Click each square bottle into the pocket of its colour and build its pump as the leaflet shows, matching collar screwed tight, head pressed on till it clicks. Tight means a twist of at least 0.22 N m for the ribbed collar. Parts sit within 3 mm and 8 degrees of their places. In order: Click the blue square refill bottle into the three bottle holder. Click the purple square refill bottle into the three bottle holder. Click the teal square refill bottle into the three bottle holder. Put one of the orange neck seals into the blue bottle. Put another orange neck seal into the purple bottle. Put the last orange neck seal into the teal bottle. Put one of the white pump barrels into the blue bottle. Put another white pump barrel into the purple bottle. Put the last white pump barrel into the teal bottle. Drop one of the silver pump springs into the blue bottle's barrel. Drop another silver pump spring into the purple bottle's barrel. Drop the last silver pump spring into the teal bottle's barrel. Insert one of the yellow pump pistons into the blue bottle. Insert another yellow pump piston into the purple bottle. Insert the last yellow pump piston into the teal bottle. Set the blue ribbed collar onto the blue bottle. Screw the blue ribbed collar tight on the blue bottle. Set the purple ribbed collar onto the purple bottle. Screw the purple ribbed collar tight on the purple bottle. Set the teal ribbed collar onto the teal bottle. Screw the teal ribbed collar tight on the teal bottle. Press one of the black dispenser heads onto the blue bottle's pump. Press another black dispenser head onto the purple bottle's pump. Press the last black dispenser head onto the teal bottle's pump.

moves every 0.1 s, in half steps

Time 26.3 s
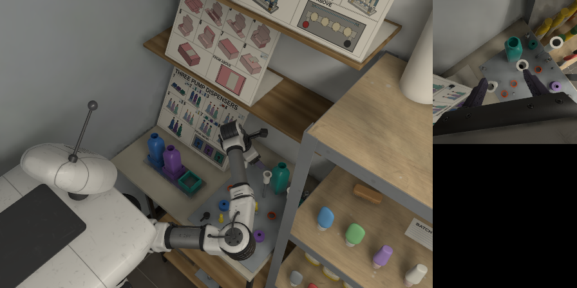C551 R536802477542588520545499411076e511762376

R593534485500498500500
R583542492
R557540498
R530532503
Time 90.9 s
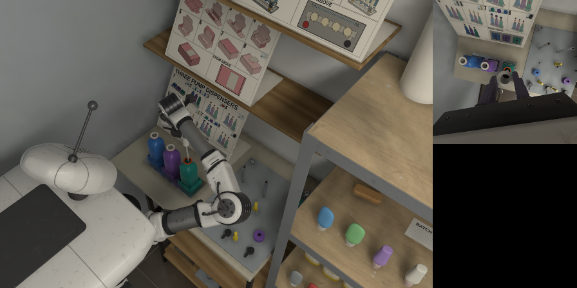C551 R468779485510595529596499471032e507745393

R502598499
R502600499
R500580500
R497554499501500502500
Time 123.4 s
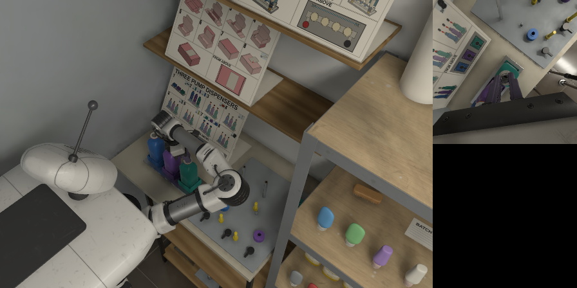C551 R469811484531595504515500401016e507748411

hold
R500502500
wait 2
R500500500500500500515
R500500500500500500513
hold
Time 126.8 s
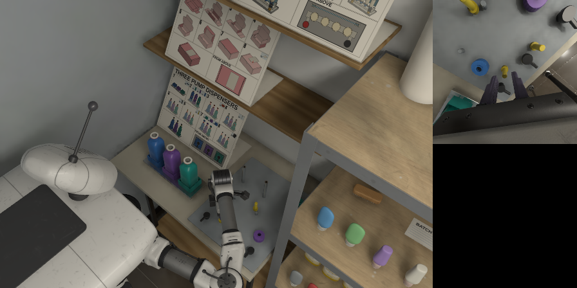C551 R500840441500600500515500401029e503782350

R501526502498500501500
R501536502
R500538500
R500530500
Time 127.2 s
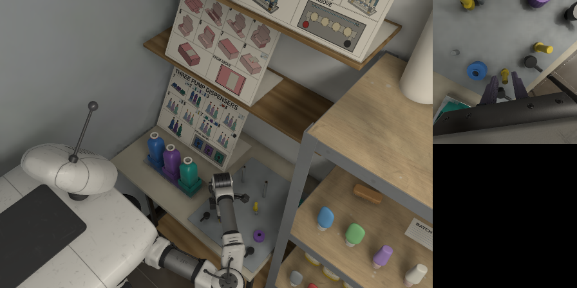C551 R500847441499600499515499401029e504785351

R500518500
hold
R500502500
R500500500500500500470
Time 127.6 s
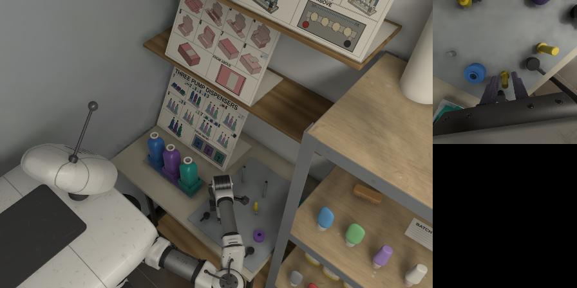C551 R500850441499600499515499401029e504786351

hold
hold
hold
hold
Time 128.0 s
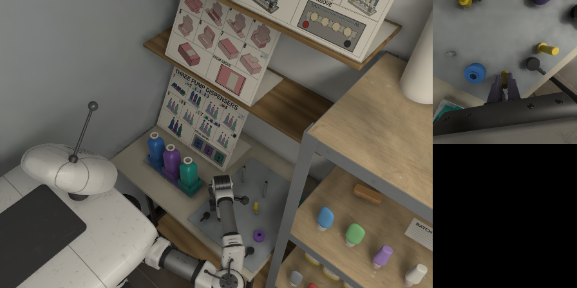C551 R500850441499600499515499401011e504786351

hold
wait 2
R498478501
R494454505
R478432518498500501500
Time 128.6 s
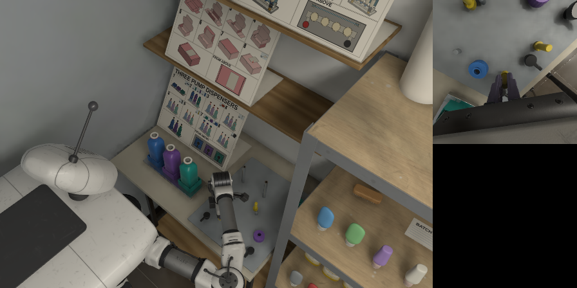C551 R499845441499600499515499401011e504784351

R461420533499500503500
R445420546499500503500
R434430551499498503500
R429438556497498504500e530470581
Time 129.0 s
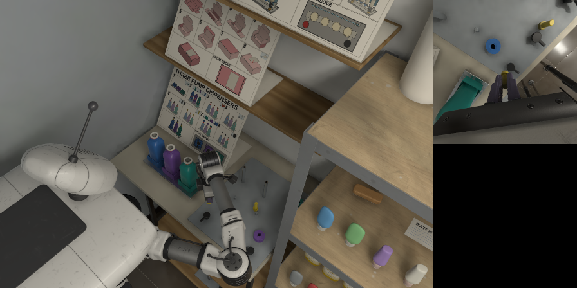C551 R487827451498600498516498401011e509775363

R429440560e526466588
R427444564500500504500
R425448565
R426450566
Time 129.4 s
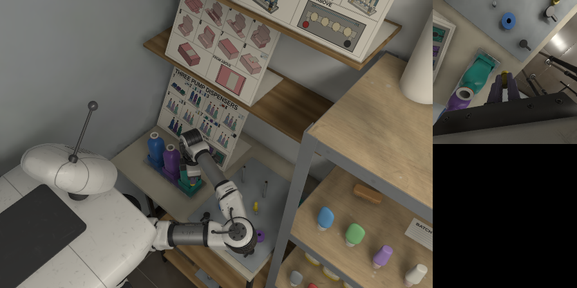C551 R471816465496600497516498401011e513767382

R429452569499500503500
R431454573
R433458576
R435462580502500499500
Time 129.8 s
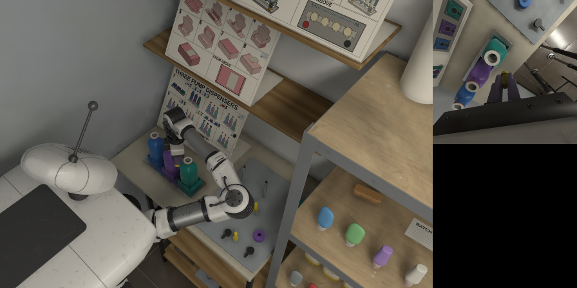C551 R457806480496600496516497401011e511758405

R437464583
R438466587504500498500
R441470588
R442476590503500496500
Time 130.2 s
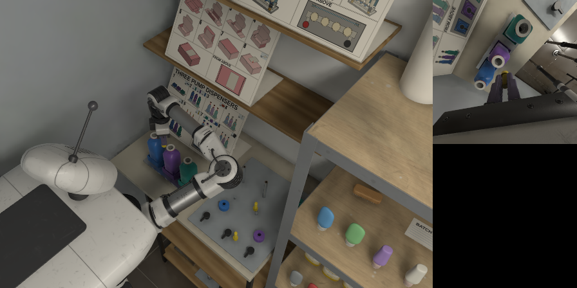C551 R446800496497600497516498401011e504751427

R443484591
R448504584503500496500
R459524570503502496500
R475534544
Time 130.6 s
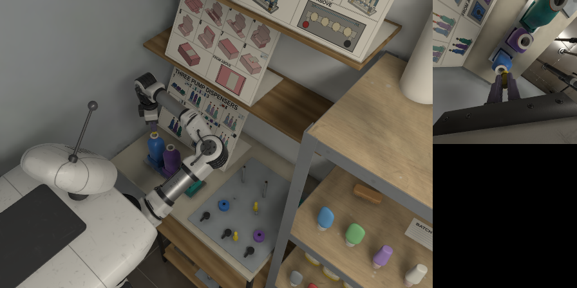C551 R434801515500600498515498401011e493750445

R490536521
R500524504
hold
hold
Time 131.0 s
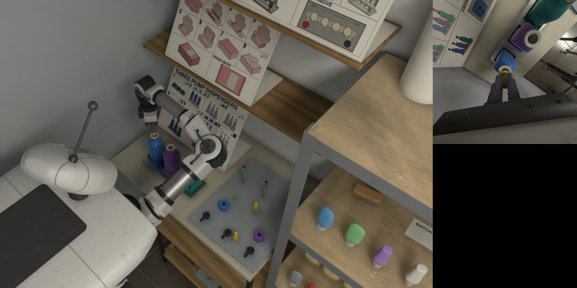C551 R433805516500600499515499401011e492752448

R500500500
hold
R500504500
R500508500
R500510500
R500512500
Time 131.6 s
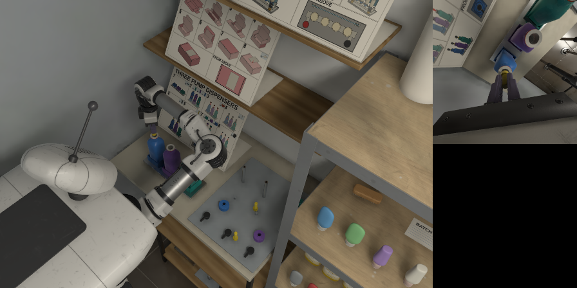C551 R433806516500600499515499401011e492752448

R500516500
R502520499
R500516500
R500512500
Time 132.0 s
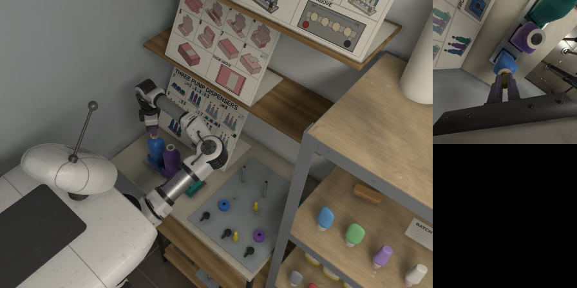C551 R433810516500600499515499401011e493754448

hold
hold
hold
R500500500500498500515
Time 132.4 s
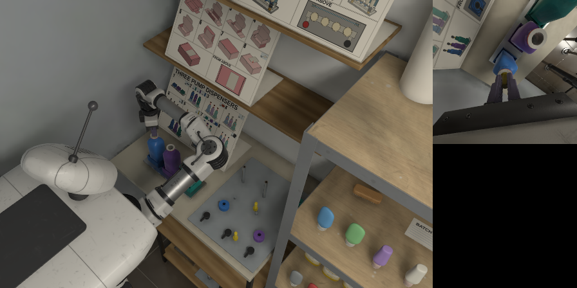C551 R433810516500600499515499401011e493754448

hold
hold
hold
hold
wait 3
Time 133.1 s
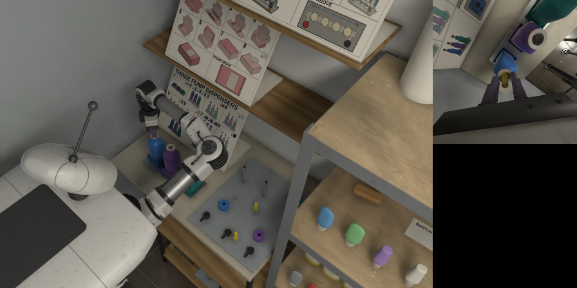C551 R433810516500600499516499401026e493754448

R500482500
R502462499
R512448496
R524446490
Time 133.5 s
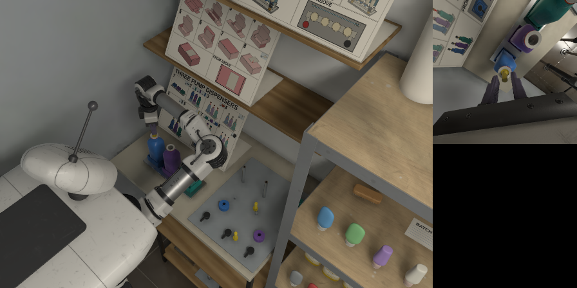C551 R434804516500600499516499401026e492751447

R548454476
R572466461502502499504
R587486450
R591504445
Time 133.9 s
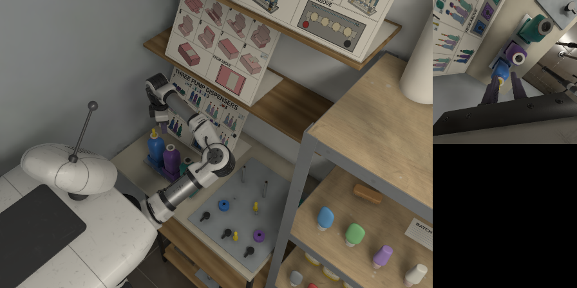C551 R448797508500600500515500401026e499749435

R590516443
R590522443
R590526443
R590530443
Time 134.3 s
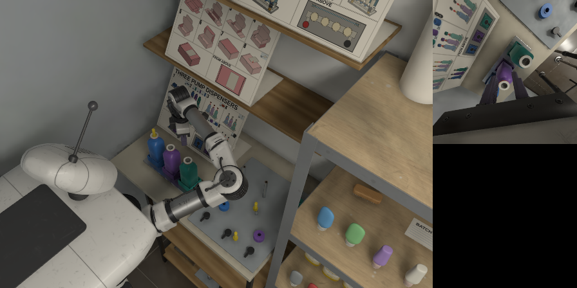C551 R467801497500600500515500401030e508754417

R588532444
R588532444e517520418
R588532444e513522419
R588532444
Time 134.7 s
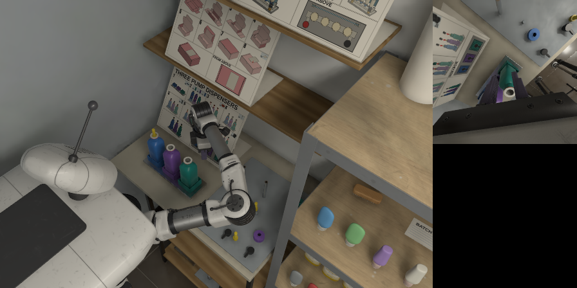C551 R486808485500600500515500401030e512760399

R586534443
R587536445
R587536445
R587538445
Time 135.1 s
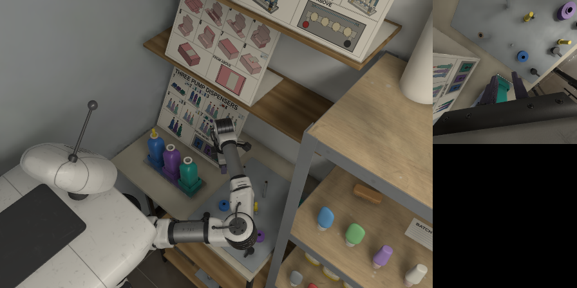C551 R504815473499600500515500401030e513767384

R587540445
R585542446
R583546447
R580554449
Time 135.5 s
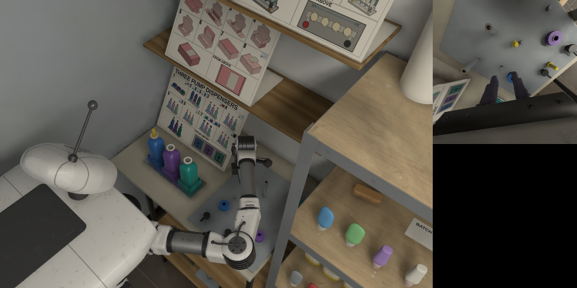C551 R520823463499600500515500401030e512773372

R570564456
R555570463
R534560478
R515542490
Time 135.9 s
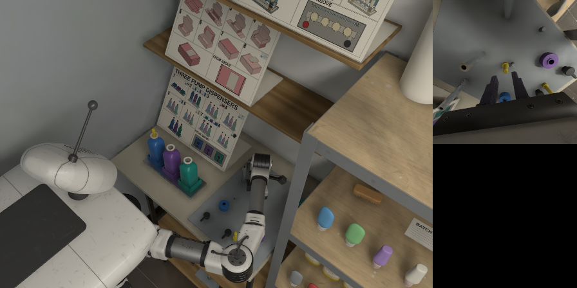C551 R534838454499600500515500401030e511780367

R504522498
hold
hold
hold
hold
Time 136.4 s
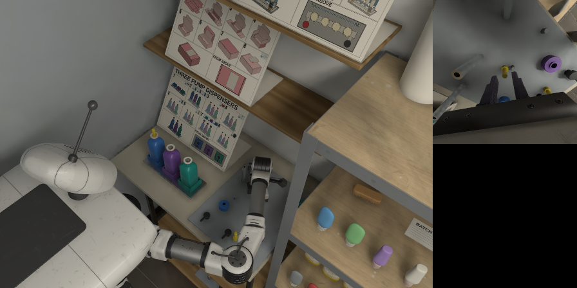C551 R534840454500600500515500401030e511781367

R498512501
R498528501
R500538500
R500538500
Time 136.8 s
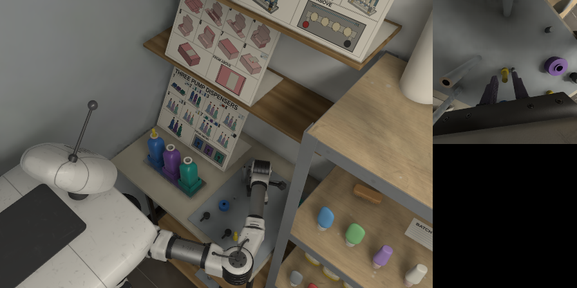C551 R534846454500600500515500401030e511784367

R501530502
R500518500
R500508500
hold
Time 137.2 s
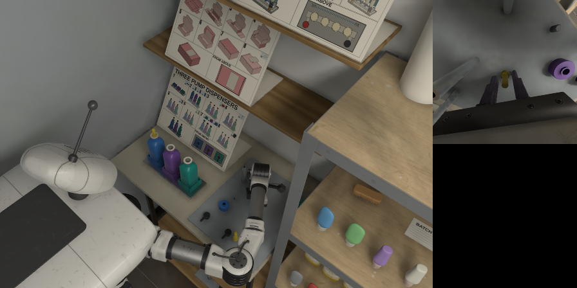C551 R534850454500600500515500401030e511786367

hold
R500500500500500500470
hold
hold
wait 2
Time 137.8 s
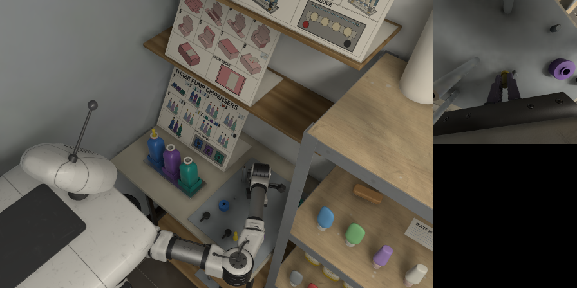C551 R534850454500600500515500401011e511786367

hold
hold
hold
R498482501
R495460503
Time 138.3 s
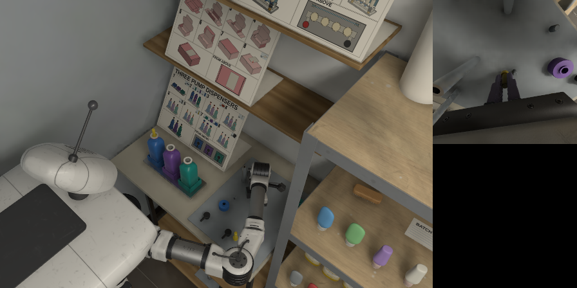C551 R534847454500600500515500401011e511785367

R479438513
R462426522
R445424532
R432430539
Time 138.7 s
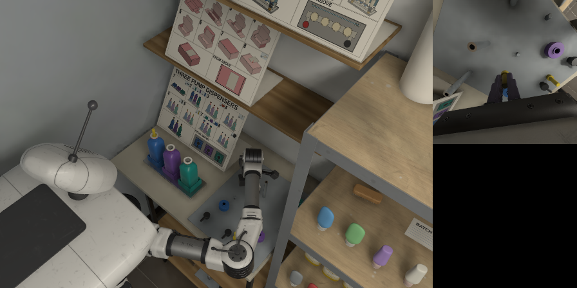C551 R525832459500600500515500401011e511777369

R425438542
R421442544
R420446545500500500500e507474550
R419448548
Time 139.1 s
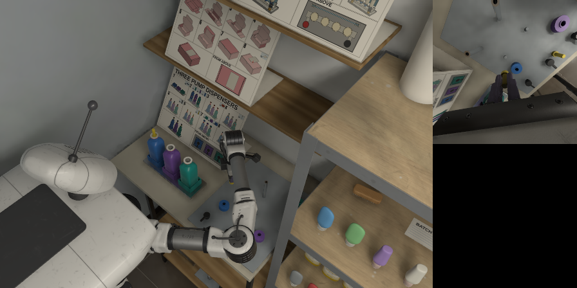C551 R508820469501600500515499401011e513770377

R419452548
R418452546
R416454547
R414456548
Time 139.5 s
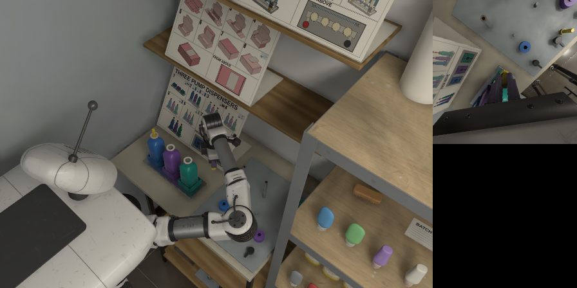C551 R491810478501600499515499401011e513763390

R414458548
R414458548
R414462548
R412466547
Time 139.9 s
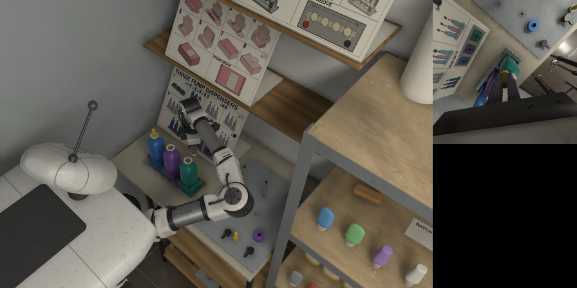C551 R472802488501600499515499401011e511756406

R410472548
R410482548
R417502544
R431520537501500502500
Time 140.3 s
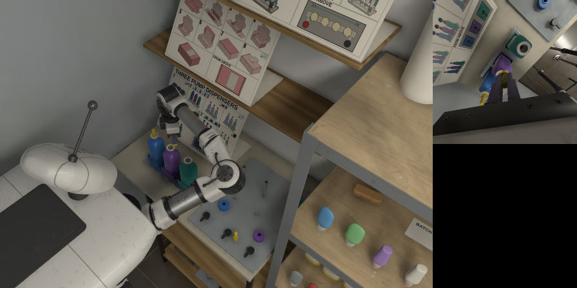C551 R454799498501600499515499401011e505751422

R460532522
R482534509
R496520502
R500506500
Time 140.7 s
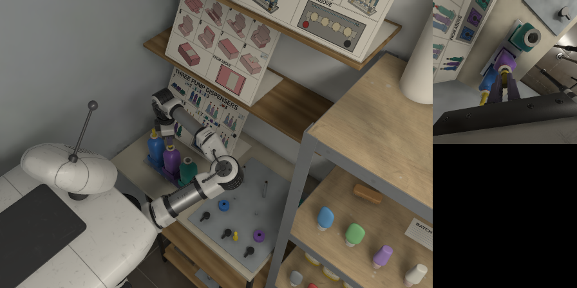C551 R451805500500600500515500401011e504753428

hold
hold
R502504499
R502508499
R500512500
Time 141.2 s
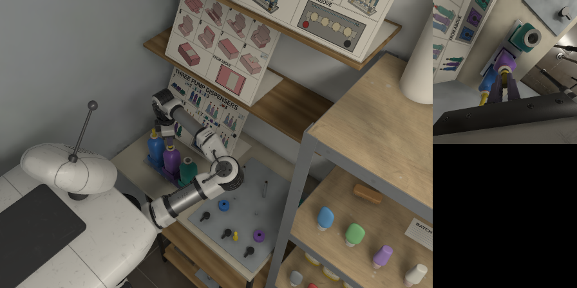C551 R451805500500600500515500401011e504753427

R500512500
R500516500
R500520500
R500518500
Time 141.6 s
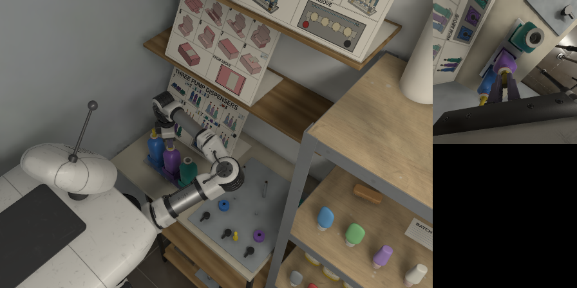C551 R451809500500600500515500401011e505755428

R500512500
hold
hold
hold
R500500500498500501515
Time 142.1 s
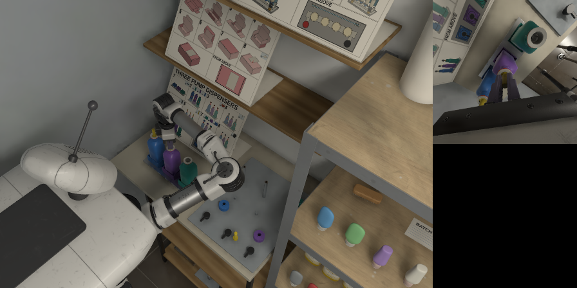C551 R451811500500600500515500401011e505755428

hold
hold
hold
hold
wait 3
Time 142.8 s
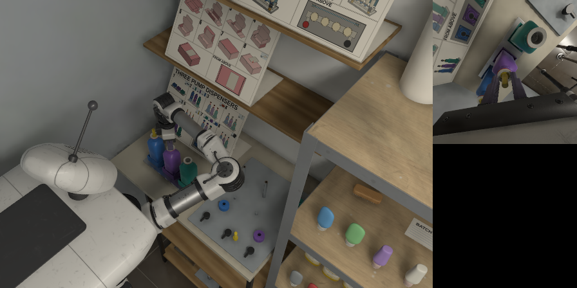C551 R451811500500600499515499401026e505756428

R500480500
R504458498
R511444490500502500500
R521446480500506500500
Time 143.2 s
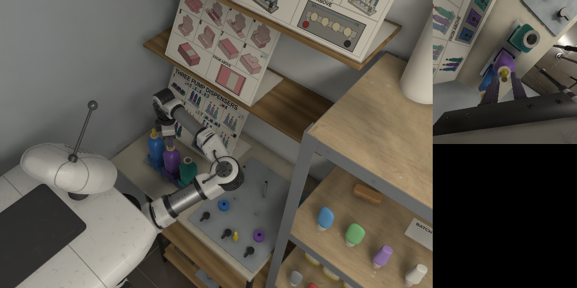C551 R451803499499600499514499401026e505752426

R539456458500510500500
R555474436500514500504
R567496419500516500500
R570514416500516500500
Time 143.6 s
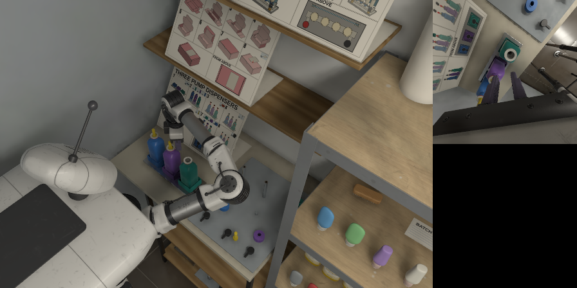C551 R462797487500600500505500400030e508751410

R569528414500516500500
R569532414500516500500
R567536415500516500500
R567538415497516499500
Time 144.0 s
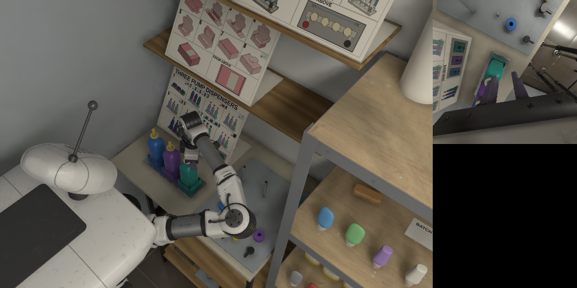C551 R477804469499600500493500400030e511758386

R565540416497516499500e487530390
R566540418500516500500e478532390
R565542416500516500500
R565544416499516498500
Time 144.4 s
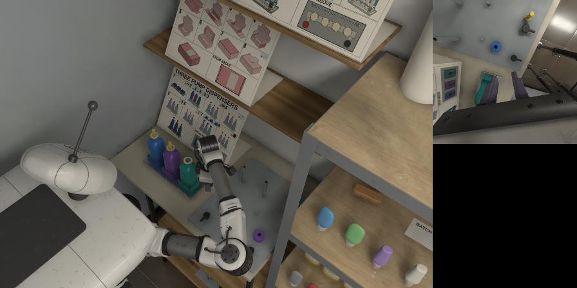C551 R491812451499600500482500402030e507766363

R564546418497516499500
R562548419498514501500
R562554422500514500500
R558560424499514498500
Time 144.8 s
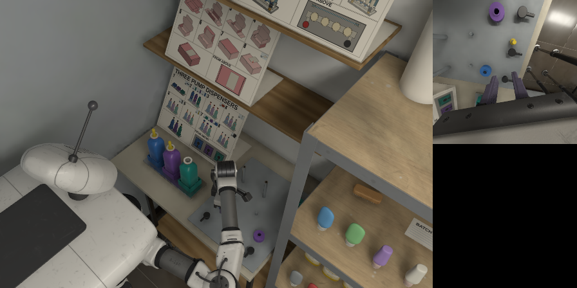C551 R504823434499600500471500404030e499775344

R554568433499512498500
R544574444500510500500
R528564466500508500500
R511546486
